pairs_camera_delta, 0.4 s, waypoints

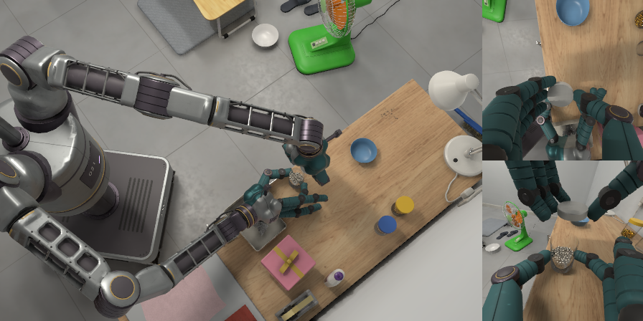R 203 77 1814, 74 -47 48, 66 64 -38, 50, tips 0 -41 231, 37 134 229, 0 38 234, -37 125 232. L 247 18 1719, 14 27 95, 52 80 -31, 58, tips 0 39 231, 37 -27 232, 0 -47 236, -37 -53 234. Camera 1796, -2 -31 -95

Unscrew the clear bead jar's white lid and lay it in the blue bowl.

R: position x=+65 y=-19 z=+6 grip=-15 thumb thumb_x=+0 thumb_y=+23 thumb_z=-7 index index_x=+0 index_y=+9 index_z=-6 middle middle_x=+0 middle_y=-34 middle_z=-11 ring ring_x=+0 ring_y=+0 ring_z=+0 | L: position x=+90 y=-46 z=+13 rotation rx=+6.1 ry=+21.2 rz=+10.5 grip=-15 thumb thumb_x=+0 thumb_y=-19 thumb_z=-6 index index_x=+0 index_y=+5 index_z=-2 middle middle_x=+0 middle_y=+25 middle_z=-5 ring ring_x=+0 ring_y=+0 ring_z=+0
